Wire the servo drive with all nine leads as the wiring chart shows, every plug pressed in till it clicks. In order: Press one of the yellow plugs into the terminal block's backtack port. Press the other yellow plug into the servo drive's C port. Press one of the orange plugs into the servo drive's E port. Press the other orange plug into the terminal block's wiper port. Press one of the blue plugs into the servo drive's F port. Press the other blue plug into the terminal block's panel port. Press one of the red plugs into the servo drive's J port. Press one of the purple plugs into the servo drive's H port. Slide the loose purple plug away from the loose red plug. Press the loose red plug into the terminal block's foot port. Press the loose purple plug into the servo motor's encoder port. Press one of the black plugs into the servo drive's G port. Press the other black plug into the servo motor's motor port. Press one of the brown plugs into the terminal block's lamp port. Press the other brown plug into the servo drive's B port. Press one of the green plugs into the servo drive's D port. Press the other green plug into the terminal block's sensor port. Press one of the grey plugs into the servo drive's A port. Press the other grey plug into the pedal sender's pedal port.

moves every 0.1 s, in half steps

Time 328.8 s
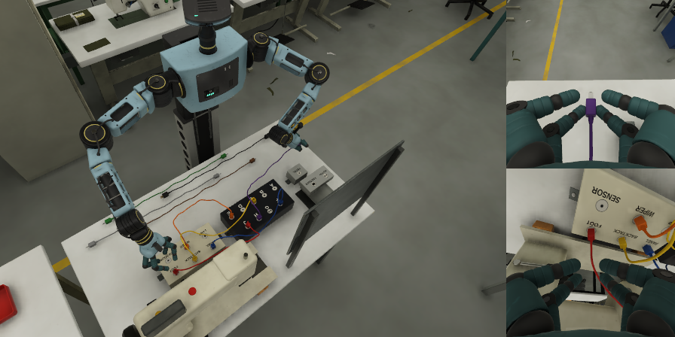C556 R445785338540588472551504586020t519481609i519518608m481521631r481479631e386711417 L578798491558571540558499418024t519520609i519480609m481487629r481514630e584722522

L518418484477500531500
L520424481477498531500
L521428479477498531500
L522434477477498531500
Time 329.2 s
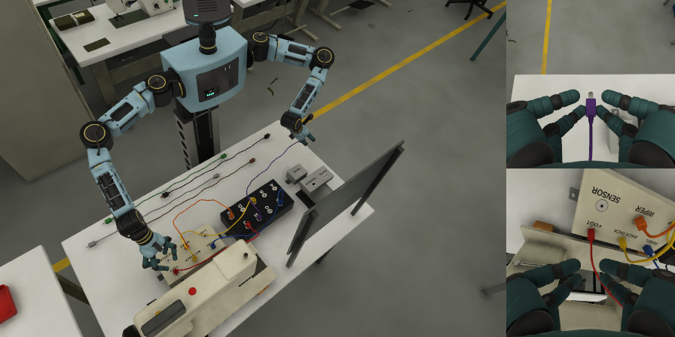C556 R445785338540588472551504586020t519481609i519518608m481521631r481479631e386711417 L581785487543585530559499419024t519520609i519480609m481487629r481514630e589713535

L520438476477500531500
L521438474475500530500
L520436472475500530500
L519438469477500531500
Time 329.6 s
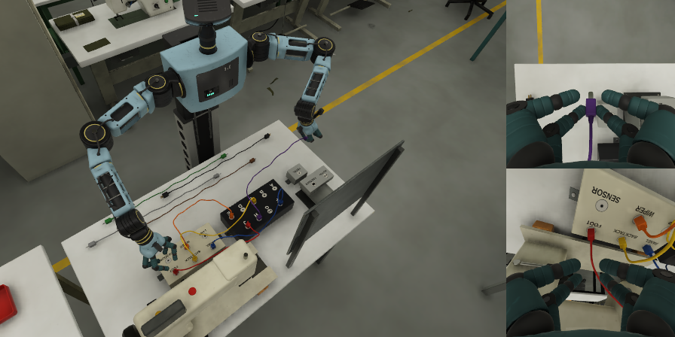C556 R445785338540588472551504586020t519481609i519518608m481521631r481479631e386711417 L583777483529594519559498419024t519520609i519480609m481487629r481514630e590709544

L519440465477500531500
L517442459476498533500
L517444455474498532500
L518448453474498532500
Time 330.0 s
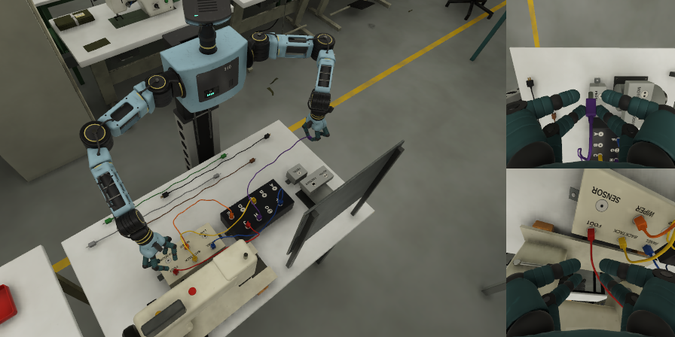C556 R445785338539588472551504586020t519481609i519518608m481521631r481479631e386711417 L586766475509600505560499420024t519520609i519480609m481487629r481514630e590707548

L518454451475500530500
L517464449475500530500e500492491
L517474444475500530500
L518486438475500530500
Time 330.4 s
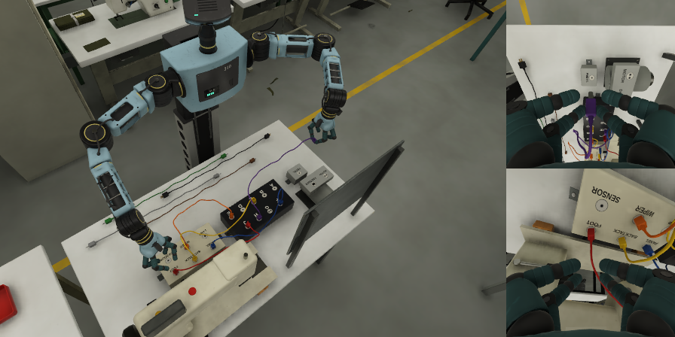C556 R445785338539588472551504586020t519481609i519518608m481521631r481479631e386711417 L589760465491599491560499420024t519520609i519480609m481487629r481514630e590705547

L517496431476498528500
L514506418477498527500
L513514407477498525500
L513522400478498523500
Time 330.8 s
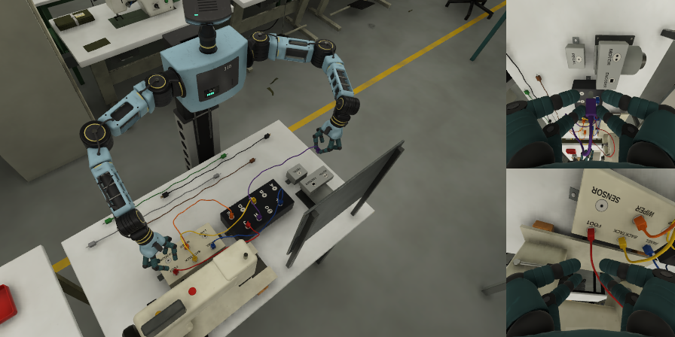C556 R445785338539588472551504586020t519481609i519518608m481521631r481479631e386711417 L591761451475595479561498421024t519520609i519480609m481487629r481514630e590708539

L513528402480498524500
L509536416481500522500
L504546431482498520500
L500564449487498514500
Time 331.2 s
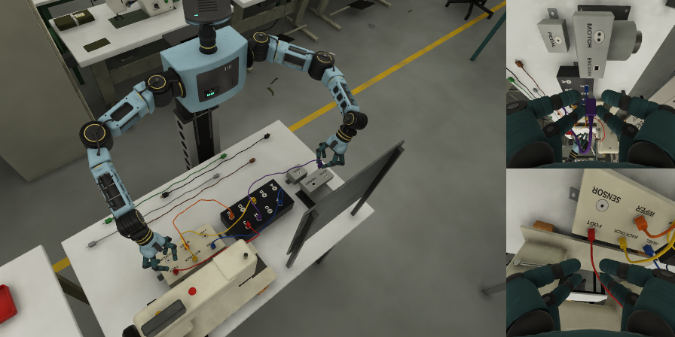C556 R445785338539588472551504586020t519481609i519518608m481521631r481479631e386711417 L592767436463588470561499421024t519520609i519480609m481487629r481514630e587713526

L495578464
L492588479
L492586489
L495576497
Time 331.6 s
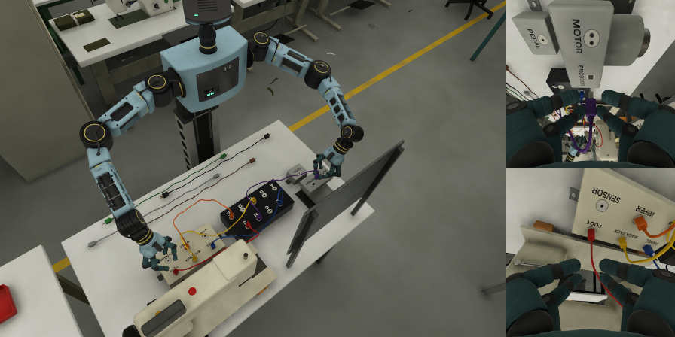C556 R445785338539588472551504586020t519481609i519518608m481521631r481479631e386711417 L591781432461586468561499421024t519520609i519480609m481487629r481514630e584720520

L496558503
L498536504
hold
L498506504
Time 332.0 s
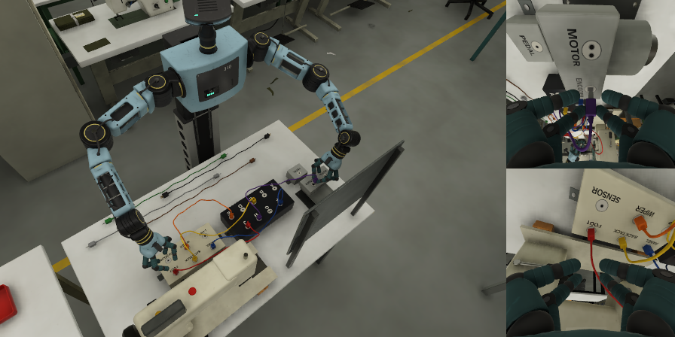C556 R445785338539588472551504586020t519481609i519518608m481521631r481479631e386711417 L591787432461587468562498421024t519520609i519480609m481487629r481514630e583723519

hold
hold
hold
hold
hold
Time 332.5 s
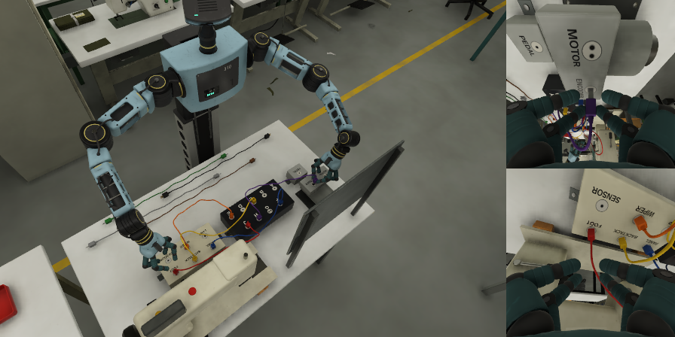C556 R445785338539588472551504586020t519481609i519518608m481521631r481479631e386711417 L591787432462587468562498421024t519520609i519480609m481487629r481514630e583723519

hold
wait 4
L500500504496500505500
L502504505492500507500
L502506505489500510500
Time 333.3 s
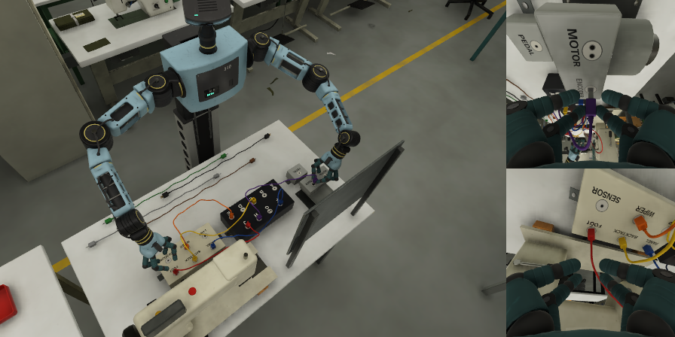C556 R445785338540588472551504586020t519481609i519518608m481521631r481479631e386711417 L591787432460585466562498421024t519520609i519480609m481487629r481514630e583724519

L502508505489500510500
hold
hold
hold
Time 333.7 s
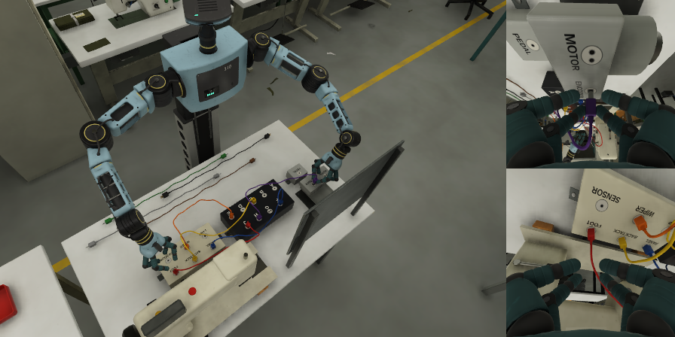C556 R445785338539588472551504586020t519481609i519518608m481521631r481479631e386711417 L591788432456582463562497421024t519520609i519480609m481487629r481514630e582725520

hold
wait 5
L497498505
hold
hold
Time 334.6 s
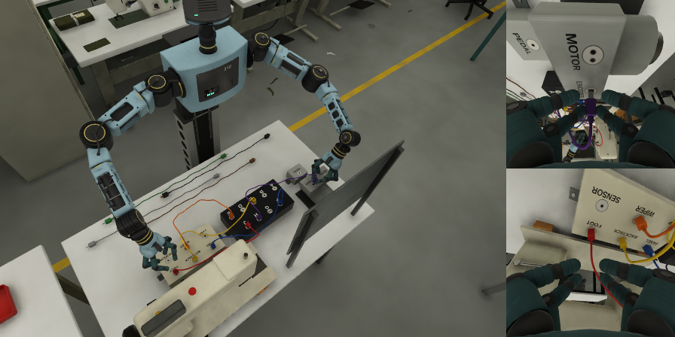C556 R445785338539588472551504586020t519481609i519518608m481521631r481479631e386711417 L591788432456582462562497421024t519520609i519480609m481487629r481514630e583725520

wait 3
L499498502
L499502502
L497506501
L497512501
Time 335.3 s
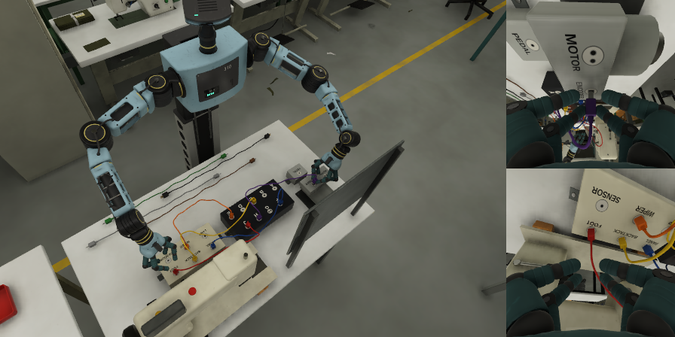C556 R445785338539588472551504586020t519481609i519518608m481521631r481479631e386711417 L591789432456582462562497421024t519520609i519480609m481487629r481514630e582726520

L497516501
L499516502
L498518504
L498516504
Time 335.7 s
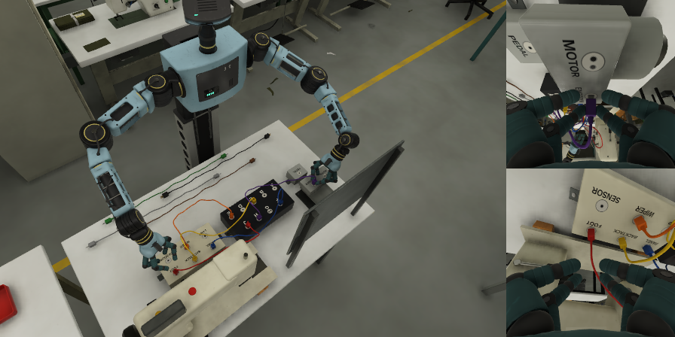C556 R445785338540587472551504586020t519481609i519518608m481521631r481479631e386711417 L591791432456581462562497422024t519520609i519480609m481487629r481514630e582727519

hold
L501510503503500499500
L501510503504500495500
L501512503508500493500
